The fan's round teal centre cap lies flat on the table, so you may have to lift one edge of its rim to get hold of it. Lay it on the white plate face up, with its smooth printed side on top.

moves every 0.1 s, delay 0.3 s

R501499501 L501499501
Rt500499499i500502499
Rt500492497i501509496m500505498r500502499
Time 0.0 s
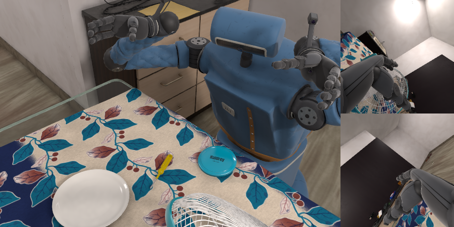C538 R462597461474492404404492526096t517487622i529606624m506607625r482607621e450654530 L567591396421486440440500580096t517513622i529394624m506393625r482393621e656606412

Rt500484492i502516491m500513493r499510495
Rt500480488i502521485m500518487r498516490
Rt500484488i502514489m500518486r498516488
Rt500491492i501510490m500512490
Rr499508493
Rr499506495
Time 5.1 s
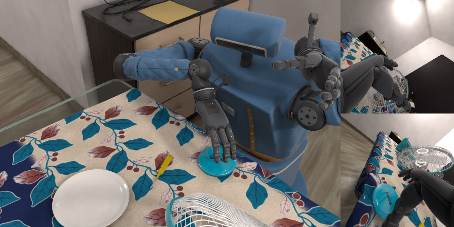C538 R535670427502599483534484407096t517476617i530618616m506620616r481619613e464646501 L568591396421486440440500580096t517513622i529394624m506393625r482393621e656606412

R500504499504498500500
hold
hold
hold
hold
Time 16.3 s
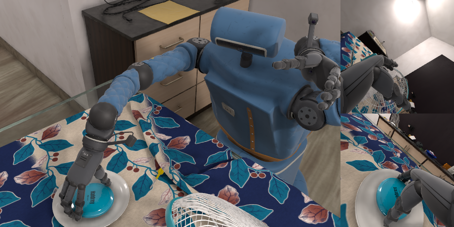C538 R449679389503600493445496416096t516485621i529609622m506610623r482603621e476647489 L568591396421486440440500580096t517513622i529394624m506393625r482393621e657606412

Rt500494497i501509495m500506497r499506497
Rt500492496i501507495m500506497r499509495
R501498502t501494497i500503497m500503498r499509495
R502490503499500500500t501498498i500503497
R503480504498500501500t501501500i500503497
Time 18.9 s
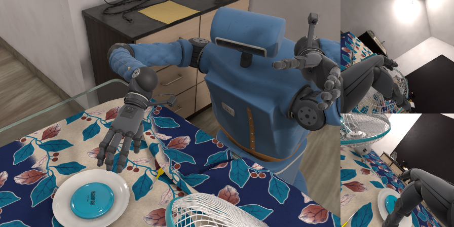C538 R472656402484590459471456415096t517477617i530612621m506617619r481616615e458642513 L567591396421486440440500580096t517513622i529394624m506393625r482393621e656606412

Ri500504497
Rt503502501i501506496
Rt530521505i501511493m500505500r500502500
Rt557554496i502521485m500514497r499509496
Rt557584476i503526479m500528488r498516491
Rt521596457i503522480m500527485r498518489
Rt488574461i502512488r498516488
Rt477540479i501506493r499511491
Rt485514494m500502498r499506494
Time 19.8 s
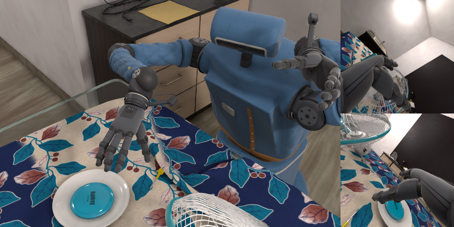C538 R472656402484590459471456415088t575527613i532630610m506633615r480626611e458642513 L568591396421486440440500580096t517513622i529394624m506393625r482393621e657606412

Rt491506498m500502499
R501498504501498500500t493504499
R504498510501495500500m500502499r500501499
R508498518502491500500m500501499
R513500526504487500500
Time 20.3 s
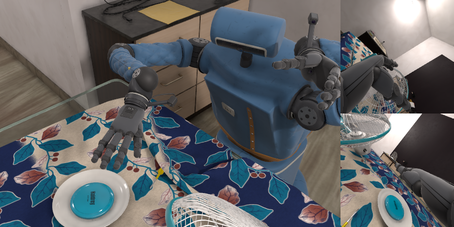C538 R472656402484590459471456415028t563600575i533640600m506651603r478643598e458642513 L568591396421486440440500580096t517513622i529394624m506393625r482393621e657606412

R517502533504485500500
R522506539505483500500t501500500e489505529
R525510542505482500500e490506530
R527513543505482500500t499500500e491509530
R527517543506481500500t497501500e493511526
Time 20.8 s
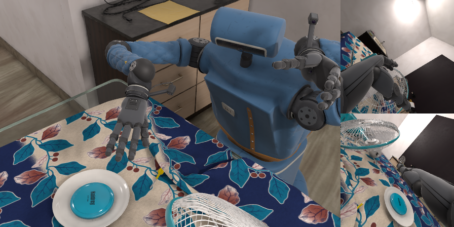C538 R478656412491592461488460409027t558603574i533640600m506653602r478645597e454643522 L568591396421486440440500580096t517513622i529394624m506393625r482393621e657606412

R527519541506481500500e494513524
R526522539506482499500t499501500e496514520
R525525536506482499500
R522527532506481500500
R518530527506481500500t500500499
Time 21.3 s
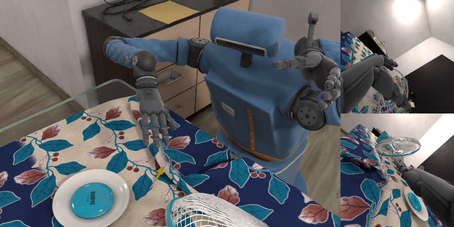C538 R492665435502595469521469407027t558603574i533640600m506653601r478644597e449647538 L567591396421486440440500580096t517513622i529394624m506393625r482393621e657606412

R515530521505483500500t499501500
R511528516504487500500t499501500
R508524511503491500500
R506519507
R504515504e500506502
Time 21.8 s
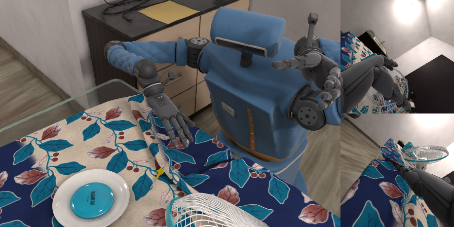C538 R502680451510598480551478417028t560602574i533640600m506653601r478644597e448657545 L567591396421486440440500580096t517513622i529394624m506393625r482393621e656606412

R502513502t499500500e500504502
R505509503500499500500
R515504508500497500500
R522500511500496500500i500503496
R525500512500495500500i500503496
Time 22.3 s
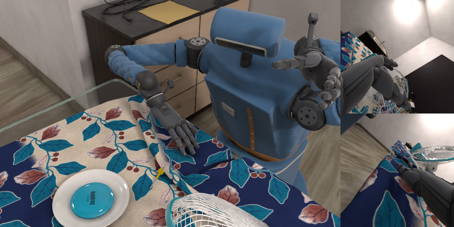C538 R505691455512598484557480420027t558603574i533640600m506653601r478644597e448662547 L567590396421486440440500580096t517513622i529394624m506393625r482393621e656606412

R525500512501495500500i500502497
R525499512501495500500i500502497
R525499512500494501500i500502496m500499501
R525499512500494501500i500502495
R521499510500496500500e501497491
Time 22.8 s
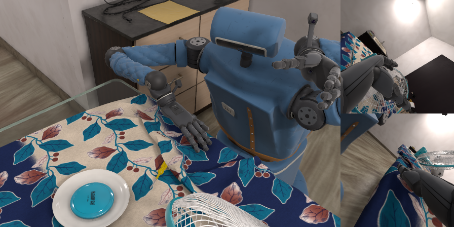C538 R516692460513598485563480425028t558603574i533641599m506654601r478644597e448663545 L567590396421486440440500580096t517513622i529394624m506393625r482393621e656606412

R511499505i500501497
R503499502i500500501
Ri500498504m500499501
Ri500499502
hold
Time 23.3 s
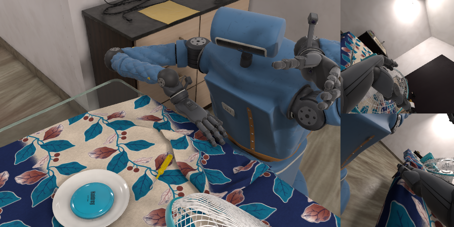C538 R526692465514598485568479430028t558603574i533643595m506653601r478644597e448661541 L567591396421486440440500580096t517513622i529394624m506393625r482393621e656606412

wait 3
Rm500499502
hold
hold
R501500500
Rm500499500
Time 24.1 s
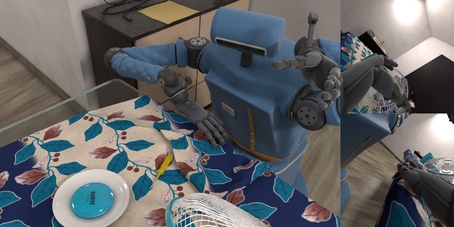C538 R526692465514598485568479430028t558603574i533642597m506653601r478644597e448662541 L567590396421486440440500580096t517513622i529394624m506393625r482393621e656606412

hold
Rm500498501
hold
hold
hold
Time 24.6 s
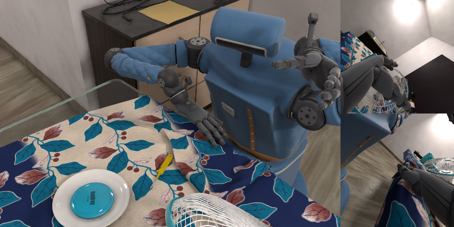C538 R526692465515598485568479430028t558603574i533642597m506653601r478644597e448662541 L567591396421486440440500580096t517513622i529394624m506393625r482393621e656606412

Rm500499502
hold
Rm500498503
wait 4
R502491497
R505483492
R511478481501501501500m500500501
R516479471500502501500m500501499
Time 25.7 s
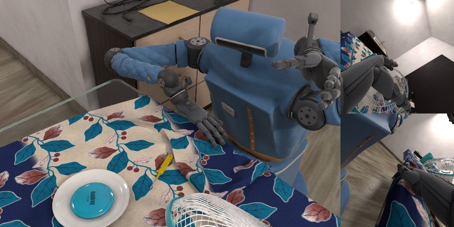C538 R526692465515598485568479430028t558603574i533642597m506653602r478644597e448662541 L567590396421486440440500580096t517513622i529394624m506393625r482393621e656606412

R521483464500503500500m500501498
R523487460500504500500e515487454
R524490458499504500500e519489454
R524492458499503500500e521492457
R524495457499503500500e523495459
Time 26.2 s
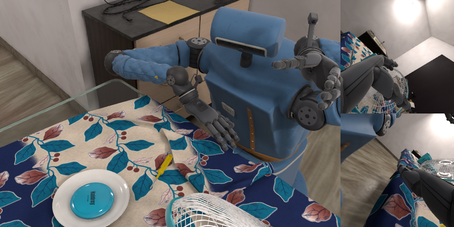C538 R534683450514598486566481427028t558603574i533642597m506652602r478644597e452655525 L567590396421486440440500580096t517513622i529394624m506393625r482393621e656606412

R524496457499504500500e526496461
R524498457499504500500e527498464
R523499457499504500500e529499466
R523501457499504500500e531498468
R524502458498504500500e533488472
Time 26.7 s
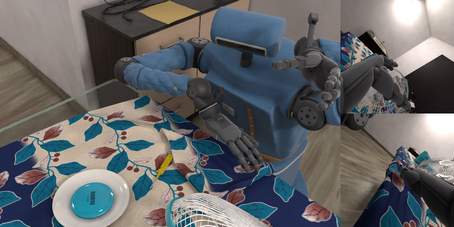C538 R548680427512598486561481423028t558603574i533642597m506653601r478644597e464649501 L568590396421486440440500580096t517513622i529394624m506393625r482393621e656606412

R524505458498503500500e535481476
R522507459498503500500e537489476
R518511464499503500500e532505479
R514514472499502499500e525513483
R508514483
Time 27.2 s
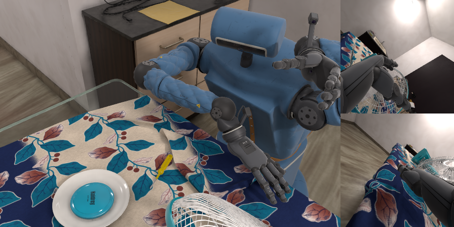C538 R561682403511598485556481419028t558603574i533642597m506653601r478644597e483643484 L568590396421486440440500580096t517513622i529394624m506393625r482393621e656606412

R504513492499501500500
R502512498
R501510502e498513500
R506506512499499500500
R512501521499497500500
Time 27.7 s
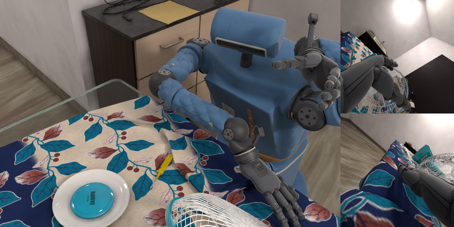C538 R567690392511598484554481418028t558603574i533642597m506653601r478644597e495647476 L568590396421486440440500580096t517513622i529394624m506393625r482393621e656606412

R516499526500497500500
R516499527500497500500m500499502
R516499527500496500500
R516499526500496500500
R516499526501497500500e499496501
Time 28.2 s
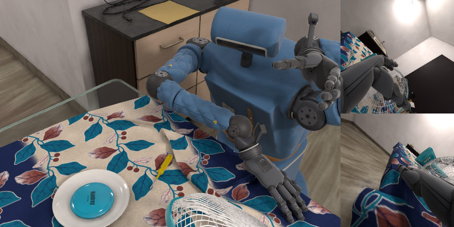C538 R572692400512598484556480420028t558603574i533642597m506654600r478644597e493649477 L568591396421486440440500580096t517513622i529394624m506393625r482393621e656606412

R515499525501497501500m500498503
R509499516
R504499506500499500500m500497503
Rm500497503
hold
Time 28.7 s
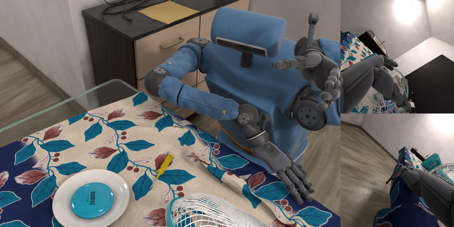C538 R580692413512598484561480423029t558603574i533642597m506654600r478644597e492646478 L568591396421486440440500580096t517513622i529394624m506393625r482393621e656606412

hold
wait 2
Rm500497502
hold
Rm500497503
Rm500498503
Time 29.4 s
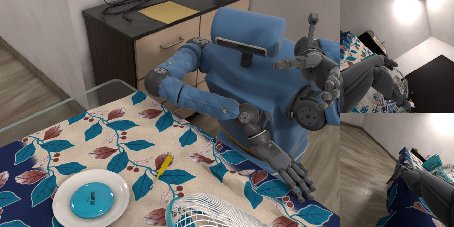C538 R581692414513598484561480424028t558603574i533642597m506653601r478644597e492646478 L568591396421486440440500580096t517513622i529394624m506393625r482393621e656606412

hold
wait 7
R498490502
R494481504
R486474509m500500501
R477473515m500502498e479479518
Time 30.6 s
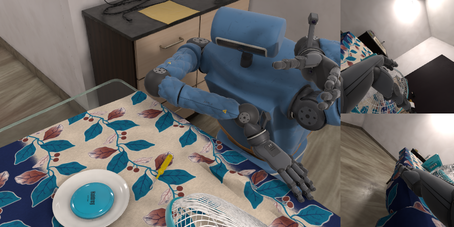C538 R581692414513598484561480424028t558603574i533642597m506653601r478644597e492647478 L568591396421486440440500580096t517513622i529394624m506393625r482393621e656606412

R468476520e473473526
R462481523e468483530
R459487524m500499500e465495532
R459491525m500499500
R463494522m500504495
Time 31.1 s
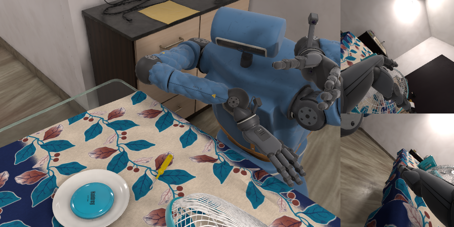C538 R570681419512598484561480424027t558603574i533642597m506651604r478644597e483637486 L568590396421486440440500580096t517513622i529394624m506393625r482393621e656606412

R469496519
R478497514e483511518
R485498510e489511511
R493499505m500499500
R498499502
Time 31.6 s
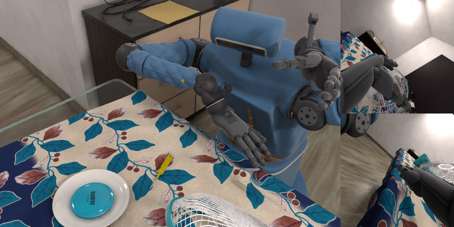C538 R550676431513598484561480424026t558603574i533642597m506649606r478644597e466636502 L568591396421486440440500580096t517513622i529394624m506393625r482393621e657606412

Rm500503495
hold
hold
hold
hold
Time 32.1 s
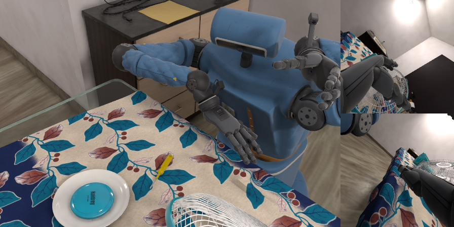C538 R546676433513598484561480424025t558603574i533642597m506647608r478644597e463639506 L568590396421486440440500580096t517513622i529394624m506393625r482393621e656606412

Rm500499500
Rm500503496
hold
hold
hold
hold
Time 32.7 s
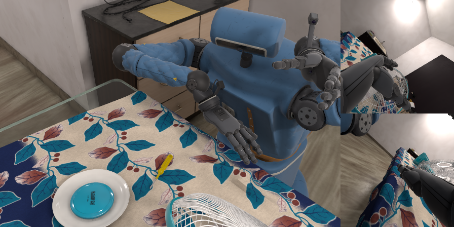C538 R546676433512598485561480424026t558603574i533642597m506648607r478644597e463639506 L568591396421486440440500580096t517513622i529394624m506393625r482393621e656606412

hold
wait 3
Rm500499500
Rm500503496
Rm500504495
hold
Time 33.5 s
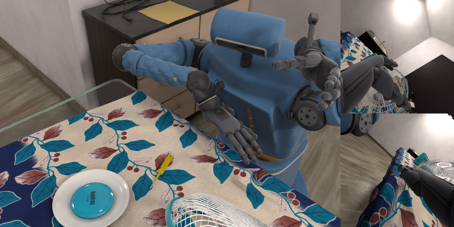C538 R546676433513598485561480424026t558603574i533642597m506650606r478644597e463639506 L568591396421486440440500580096t517513622i529394624m506393625r482393621e656606412

done
